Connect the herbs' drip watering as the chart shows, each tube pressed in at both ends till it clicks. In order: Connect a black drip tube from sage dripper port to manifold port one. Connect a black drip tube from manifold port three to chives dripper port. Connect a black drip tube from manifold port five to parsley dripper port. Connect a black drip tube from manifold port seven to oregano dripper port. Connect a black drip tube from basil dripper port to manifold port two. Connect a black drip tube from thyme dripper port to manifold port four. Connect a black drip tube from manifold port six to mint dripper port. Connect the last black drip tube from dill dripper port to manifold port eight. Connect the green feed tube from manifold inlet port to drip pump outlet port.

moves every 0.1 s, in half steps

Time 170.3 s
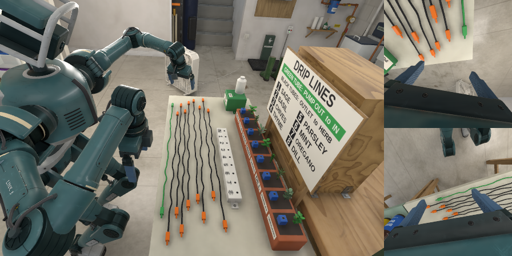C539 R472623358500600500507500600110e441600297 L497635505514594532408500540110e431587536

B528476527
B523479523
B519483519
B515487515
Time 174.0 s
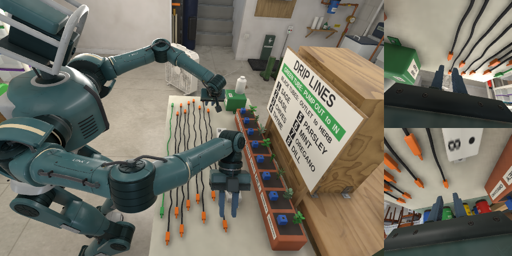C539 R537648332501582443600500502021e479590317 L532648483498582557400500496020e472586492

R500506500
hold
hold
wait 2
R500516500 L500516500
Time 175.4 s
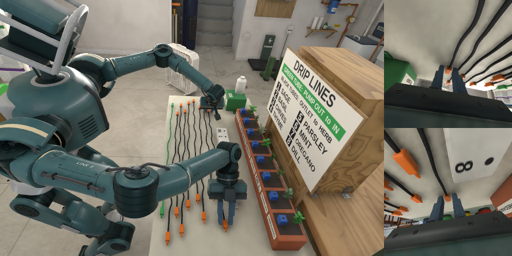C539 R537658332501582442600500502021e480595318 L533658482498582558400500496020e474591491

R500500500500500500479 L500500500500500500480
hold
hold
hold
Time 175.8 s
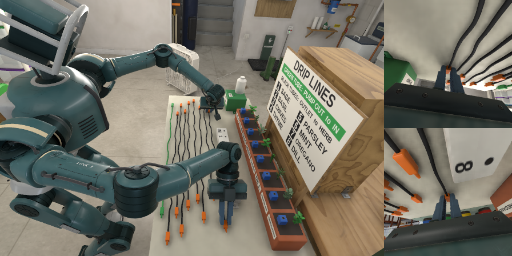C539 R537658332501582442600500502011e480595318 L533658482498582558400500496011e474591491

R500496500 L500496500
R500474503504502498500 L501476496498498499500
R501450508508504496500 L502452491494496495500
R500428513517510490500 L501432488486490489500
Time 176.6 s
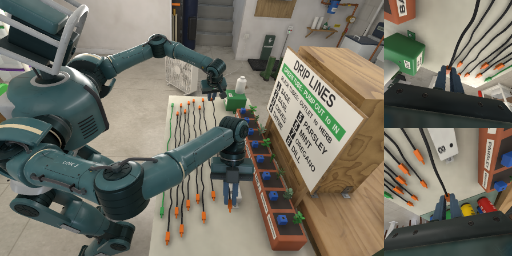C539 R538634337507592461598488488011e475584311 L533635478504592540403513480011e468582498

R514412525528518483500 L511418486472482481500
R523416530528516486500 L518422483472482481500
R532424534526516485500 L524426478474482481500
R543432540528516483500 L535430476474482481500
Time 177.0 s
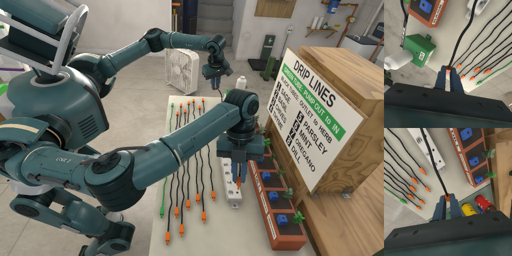C539 R542616343514597480594481472011e474578313 L537618474513597522409521464011e465577500

R552440547529518482500 L545432474474484481500
R559454555528518483500 L556446475474484481500
R564466561528516483500 L564456471474482481500
R558476569526516482500 L557466458474482481500e514488465
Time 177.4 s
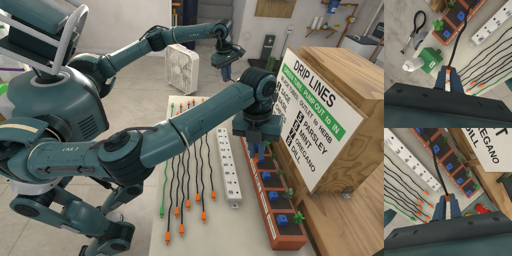C539 R555605355524597499587478455011e477575324 L549605468525597505418524448011e468574493

R550482573526516482500 L544472438473482480500e508492476
R541484581529516482500 L524476425473482480500
R535490586529518482500 L506488419474482481500
R527494590528518483500 L490498417473482480500
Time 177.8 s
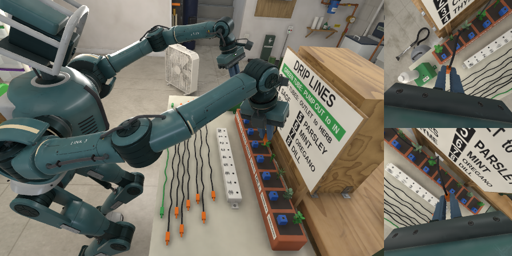C539 R564602373537592515577478440011e479576335 L555600453540591490430523432011e469573491

R520496593528516483500 L480508420473482480500
R517496593529516482500 L478526426473482480500
R516500592529516482500 L481544433473484482500
R515506589528516483500 L484562448473484482500
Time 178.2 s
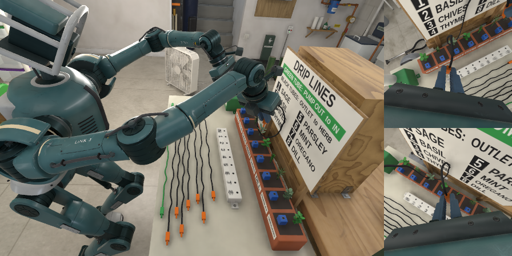C539 R568601393551581527566483426011e480579338 L551605437555581480443518420011e466577498

R514514588528518483500e505512514 L489572462472482481500
R512528584528518483500 L489578474472482481500
R511544576528516483500 L492576481473482482500
R507558560528516483500 L495576486475484484500
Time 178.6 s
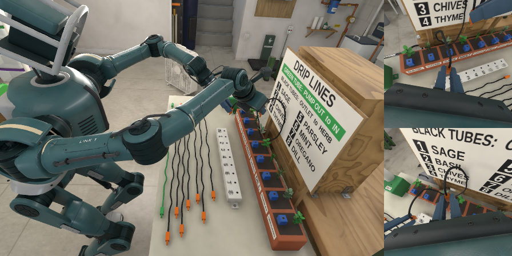C539 R571607411565568535554492416011e482583341 L548622430569567473457508410011e464586505

R503562542524514485500 L500570493478486483500
R499556524517510490500 L500562497484490488500
R499550512511506496500 L500550500492494494500e500528503
R500542503 L500538500497498498500
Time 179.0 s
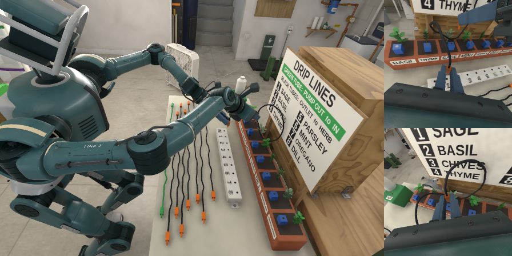C539 R571619418573557538546500411011e483590339 L548635429577557471464500407011e464596507

R502530501501500498500 L500526500
R502516501 L499516502
R500506500
hold
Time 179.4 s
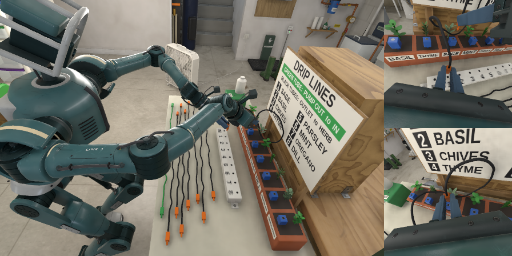C539 R571624418573556539547500411011e483593339 L548639429577557470464500407011e464598507

hold
R495510506500502500500 L499512492500498500500
R493520512 L497522488
R494526511 L497526490
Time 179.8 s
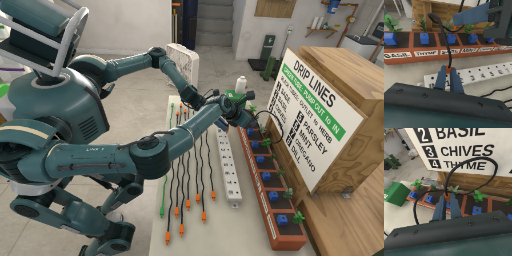C539 R571626420573556538546500411011e484594340 L548642428577557471465500406011e465600506

R498522503 L499522494
R498518499 L500518497
R500514500 L498516499
R500516500 L499518502
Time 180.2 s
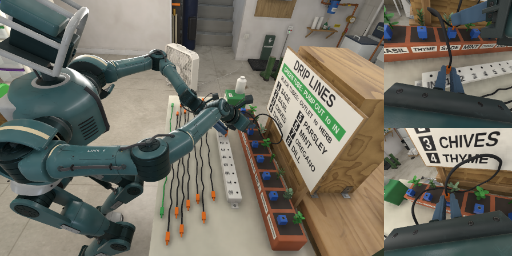C539 R570630420574556538546500411011e484596340 L547646427577557471465500406011e465602506

R502520501 L500522500
R500528500499500502500 L500528500
R500534500 L500534500
R500534500 L501532498
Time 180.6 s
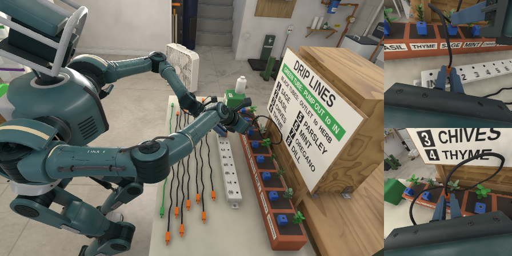C539 R570633420575555538546500411011e484597340 L547649427578555471465500406011e465605506

R500524500 L501522498
R500510503 L503510500e505488496
R500498503 L503498500
R500496503 L503496500
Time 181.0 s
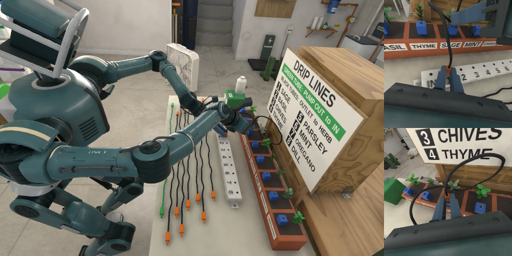C539 R570633420573557537546500411011e484598340 L547649427577557471465500406011e466604506

R500496500
hold
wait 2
R500498500501500498514 L500496500498500499515
R500498500501500498506 L500496500498500499506
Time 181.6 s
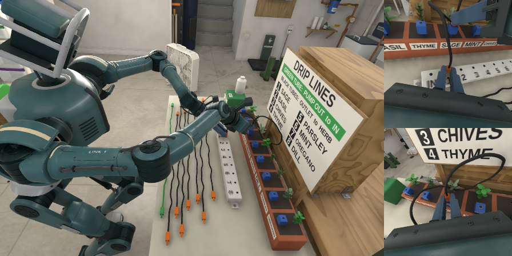C539 R570633420573557537545500411011e484597340 L548648427577557471465499406014e466603506

hold
hold
R498502499 L499498502
R486490492 L485484506
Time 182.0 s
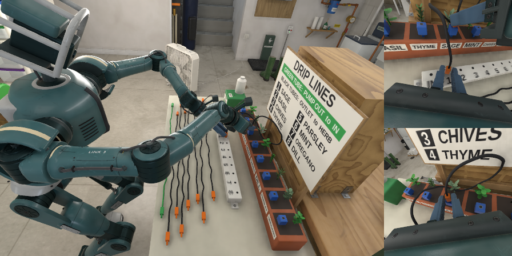C539 R570632420573556538546500411017e484597340 L547648427577557471465499406017e465603506

R472474484499500502500 L468470513502502501500
R460464480490494507500e493458470 L460464523512508507500
R458466479479486514500e491452478 L463464530522514514500
R460470473474484515500 L468470539526516519500
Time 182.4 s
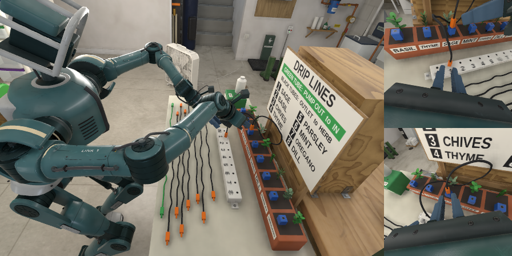C539 R562625415567565536551494414017e483590334 L539640433571565472458506409017e461596511

R462474471472484517500 L474476548526516519500
R461476468472484517500 L481480556526518519500
R462480464472484517500 L485484556526518519500
R463484460472482517500 L488486556526518519500
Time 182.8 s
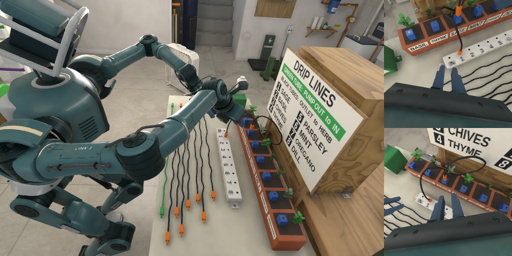C539 R553620407555579528563484424017e481583331 L535636445557579478445516418017e455588514

R460486457474482518504 L488486559526518519504
R464492455474484518500 L490488560527518518500
R468498453471484518500 L493492560528518519500
R472504451471484518500 L493494560526516519500
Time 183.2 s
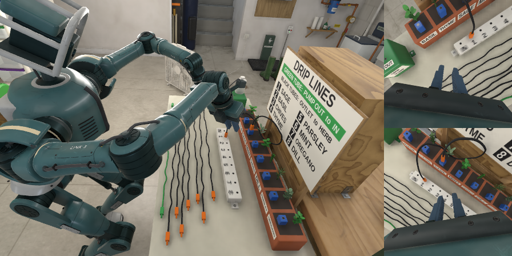C539 R545618397540590517574479437021e479579329 L533634458542590488432523430021e453585515

R473506450472484517500 L493494560526516519500e499482494
R477508450474484515500 L491494561527518518500
R480512450472484517500 L493494560527518518503
R481514448472484517503 L494496561526518519500
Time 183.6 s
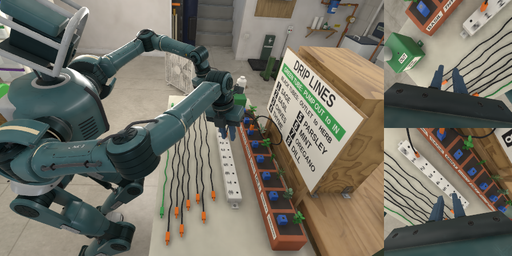C539 R540621386527596502584477451021e478577328 L531632471529596501420524445024e453583514

R480516450472484517500 L494494561526518519500
R481516448472484517500 L494492561527516518496
R482516451472484517497 L494492561527516518500
R481518448472484517500 L494494561527518518500
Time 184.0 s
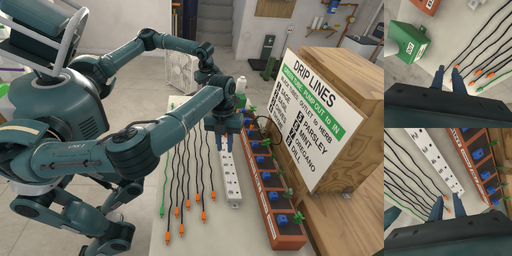C539 R536624375516597485592480467021e478577327 L530631484516597517411522461020e454581512

R483520450472484517500 L494496561527518518500
R482524451472484517500 L491500561527516518500
R482530454472482517500 L490504563527516518500e502490494
R485536456472484517500 L491512561527516518500
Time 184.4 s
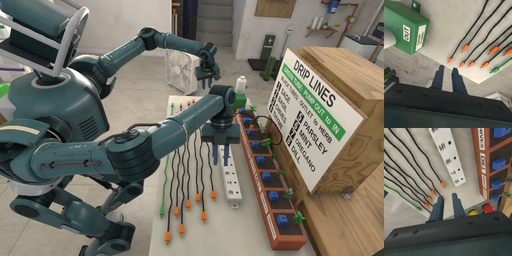C539 R532630364507594466598486483021e478578327 L528631498507594535404515477020e455579511

R486540462472484517500 L491520556526518519504
R489546472472482517500e504500521 L495536546526518519500
R491548478474484515500e506500529 L497544538527516518497
R495546486478486513500e509512532 L498548523524516515500
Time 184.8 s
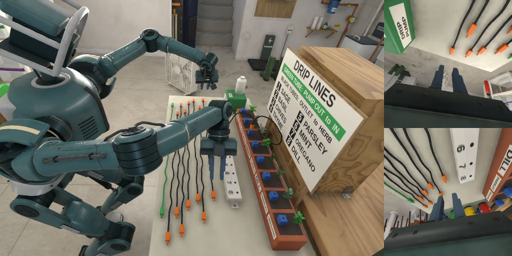C539 R530640358502585448600496497021e480579331 L526640507499585552400505491020e458581509

R498546493482490511500 L501548508518512513500
R500538497488494506500 L502540501511506508500
R498530499 L500532500
R499516502 L500516500
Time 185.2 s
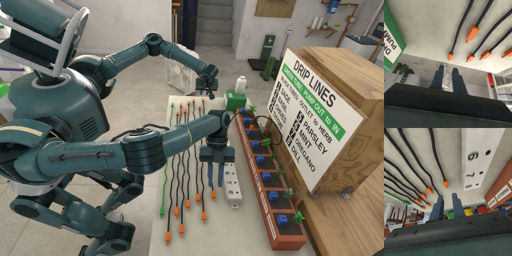C539 R530647358500582442600500501021e481584335 L526648508497582558400500496020e461584507

hold
R500500500 L500500500
hold
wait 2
R501518498 L498518499500502500500
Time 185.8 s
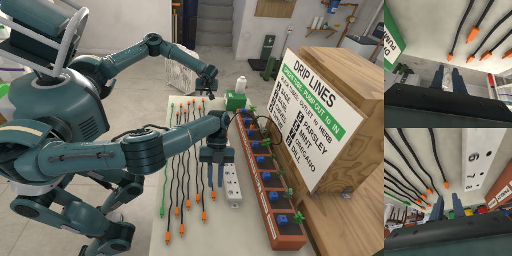C539 R530648358500582442600500501021e481584335 L527648508497582558400500496020e461585507

R501536498502500501500 L497536500
R501542498 L497540500
R501536498 L498534499
R500526500 L500524500
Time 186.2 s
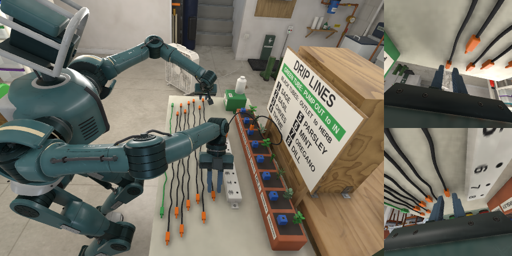C539 R530656357500582443600501501021e482588335 L526655508498582558400500497020e462588507

R500520500 L500520500
R500512503501498498500
hold
R500498500500500500500 L500500500
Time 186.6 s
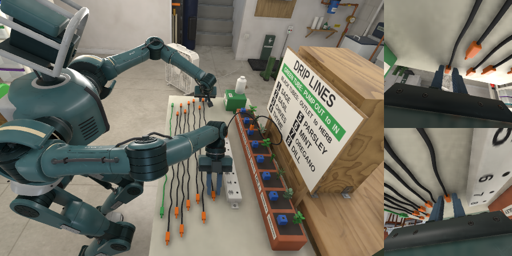C539 R530658358501582443600500502021e483590335 L526658508498582558400500497020e462589507

R501498498500500500479 L500500500498500499479
R500500500500500500500
hold
hold
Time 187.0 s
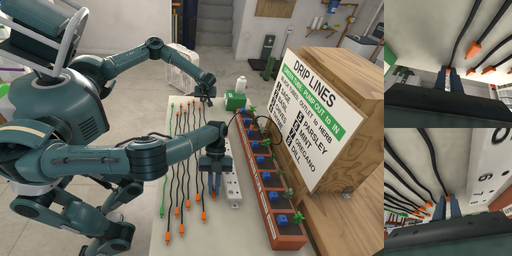C539 R530658358501582443600500502011e483590335 L526658508498582557400500497011e462589508

hold
hold
R500484503 L501476496498498499500
R499468504503502500500 L502448491496496495500
R498454509512508491500 L501422486488490489500
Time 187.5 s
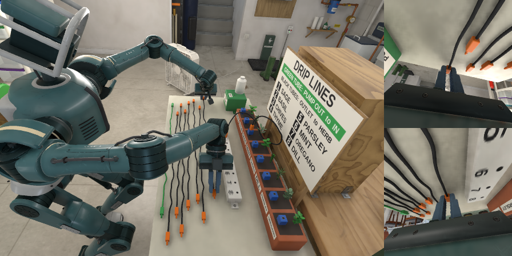C539 R530655358501583444600500501011e482588335 L526653507499583556400502495011e461587508

R498446509521516486500 L500408483479484484500
R500438510525518484500 L503402480476482482500e473462512
R502436511526518482500 L510400477476482482500e479462504
R504436511526520482500 L519402474476482482500e488468496
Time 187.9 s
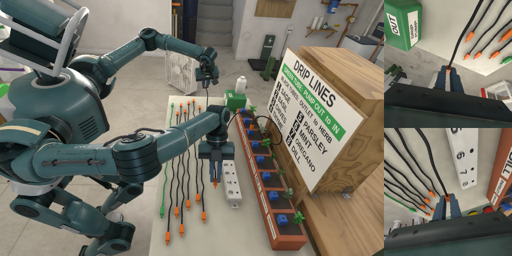C539 R530642361505591458599489488011e479580327 L527631502504591542403513482011e456579510

R506436509526520482500 L530408467474482481500e501472486
R509436512526518482500 L540416457476480479500
R512436511526518482500 L549426452477482480500
R517438510529520482500 L563438447477482480500
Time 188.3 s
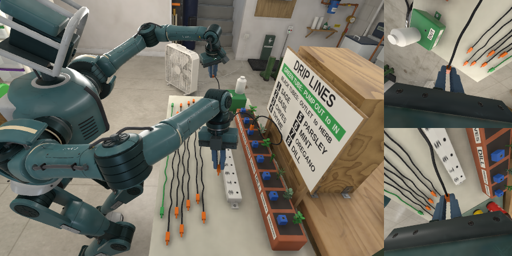C539 R532628363514596476593479471011e475575320 L536613494513596525409522465011e458573505

R521440508527520480500 L570452440476482479500
R528442509526518482500 L573464430476482479500
R533446510526518482500 L566470422476482479500
R542452507526518482500 L550476410476482479500
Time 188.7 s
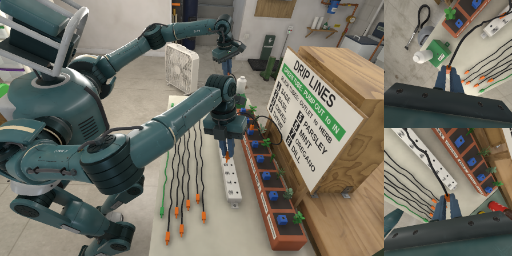C539 R538615365525597493585475453011e472572315 L551604479525596510419527448011e467572492

R549456505527518480500 L535480401476482479500
R555464504527518480500 L517488398474482481500
R558472503526518482500 L503494400476482482500
R561476506526520482500 L491496398476482479500e489490512
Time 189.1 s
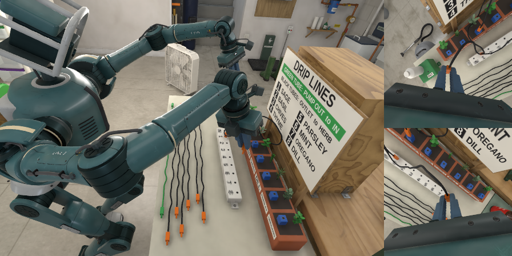C539 R549607366538592508573476437011e472573315 L555600457539592497431527432011e468571489

R561478509526520479500 L484498398476482479500
R561478516526518479500 L483500397474482481500
R560478523527518480500 L484504395473482482500
R556486532527518480500 L483512397474480481500
